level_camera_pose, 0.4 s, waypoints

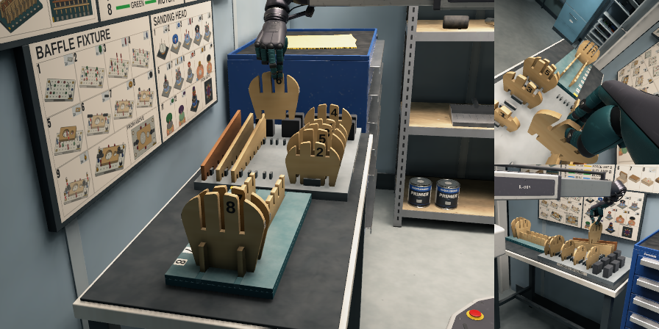R 71 278 1381, 0 100 0, -25 1 -97, 4, tips 16 38 122, 24 57 122, 8 56 123, -8 28 65, -17 31 56. Base. Camera 518, -1 36 93, 100 4 0
R518570595500600500475501403004t500500500i500500500m500500500r500500500l500500500 B500500500

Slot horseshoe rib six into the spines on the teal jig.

R509570555500600500475500403000t501519491i499493498m497487494r500500499l500500501
